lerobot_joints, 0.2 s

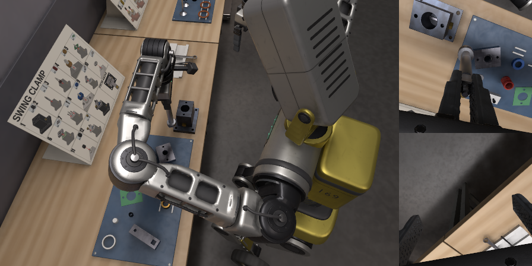R joints 0 103 20 122 -68 100 -130, 309 -360 234, 0 0 -100, 25 97 0, 110. L joints 111 13 -94 86 -70 92 -82, 429 -2 224, 0 -1 -100, -42 91 -1, 11. Torso joints 347. Base. Camera 108 393 898, 24 -44 -87, -90 -44 -2
{"right_j1.pos": 0.1, "right_j2.pos": 103.0, "right_j3.pos": 20.2, "right_j4.pos": 121.5, "right_j5.pos": -67.9, "right_j6.pos": 99.8, "right_j7.pos": -129.7, "right_grip.pos": 100, "left_j1.pos": 110.7, "left_j2.pos": 12.7, "left_j3.pos": -93.9, "left_j4.pos": 86.0, "left_j5.pos": -69.8, "left_j6.pos": 91.8, "left_j7.pos": -82.1, "left_grip.pos": 10, "t1.pos": 346.6, "forward.pos": 0.0, "left.pos": 0.0, "turn_left.pos": 0.0}

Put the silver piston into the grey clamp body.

{"right_j1.pos": 0.1, "right_j2.pos": 102.9, "right_j3.pos": 20.2, "right_j4.pos": 121.6, "right_j5.pos": -68.0, "right_j6.pos": 99.8, "right_j7.pos": -129.6, "right_grip.pos": 100, "left_j1.pos": 110.6, "left_j2.pos": 2.5, "left_j3.pos": -92.8, "left_j4.pos": 76.3, "left_j5.pos": -69.3, "left_j6.pos": 92.5, "left_j7.pos": -85.7, "left_grip.pos": 0, "t1.pos": 347.4, "forward.pos": -0.1, "left.pos": 0.0, "turn_left.pos": 0.0}
